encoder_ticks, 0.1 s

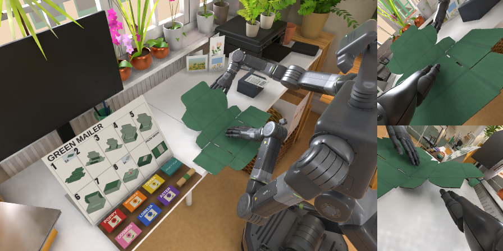R joints 75 20 -35 34 82 -87 -84, 649 -210 746, 1 10 -99, 10 99 11, 29, tips 56 104 74, 27 143 97, 4 153 102, -17 145 97, -40 123 85. L joints 30 12 -61 126 -11 -100 53, 381 -11 715, 10 -2 -99, -99 13 -11, 29, tips 55 -104 74, 26 -144 96, 5 -153 102, -17 -144 98, -40 -123 85. Torso joints 180. Base. Camera 52 760 1609, 48 -54 -69, -76 -65 -2
2896,2277,1651,2432,2985,1058,1095,29,56,104,74,27,143,97,4,153,102,-17,145,97,-40,123,85,2394,2186,1352,3479,1922,914,2649,29,55,-104,74,26,-144,96,5,-153,102,-17,-144,98,-40,-123,85,180,0,0,2048

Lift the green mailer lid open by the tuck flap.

2880,2258,1649,2450,2977,1082,1115,29,56,104,74,27,143,96,5,153,102,-17,145,97,-40,123,85,2394,2181,1365,3465,1957,904,2639,15,56,-104,74,26,-144,97,7,-133,119,-17,-144,97,-40,-123,85,180,0,0,2048
